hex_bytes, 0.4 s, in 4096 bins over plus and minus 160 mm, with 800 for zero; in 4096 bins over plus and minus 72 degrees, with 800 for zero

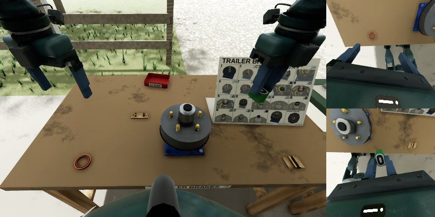R 241 209 289, 0 100 -1, 97 0 26, 26. L -239 210 288, 0 100 0, 97 0 -26, 110. Base. Head 0 44. Camera 1337, 0 70 72, 100 0 0

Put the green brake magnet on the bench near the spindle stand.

800800800800800800DE1800800800800800800000951713867800800
